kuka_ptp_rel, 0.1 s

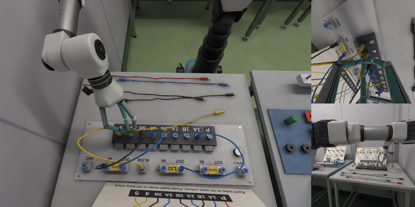R joints 94 83 -94 85 -78 62 50, 592 -480 92, 39 20 -90, -61 79 -9, 0, tips 0 -5 200, 5 3 198, -6 5 201. Torso joints 304. Base. Camera 762 -381 654, -43 0 -90, 3 100 -1

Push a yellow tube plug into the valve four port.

PTP_REL {A1 -0.06, A2 -0.02, A3 -0.02, A4 -0.08, A5 0.04, A6 -0.06, A7 -0.08}
GRIP(7.0)
SET_thumb({thumb_x 0.0, thumb_y -3.3, thumb_z 0.5})
SET_index({index_x 1.9, index_y 1.1, index_z 1.0})
SET_middle({middle_x -2.4, middle_y 1.6, middle_z 1.0})
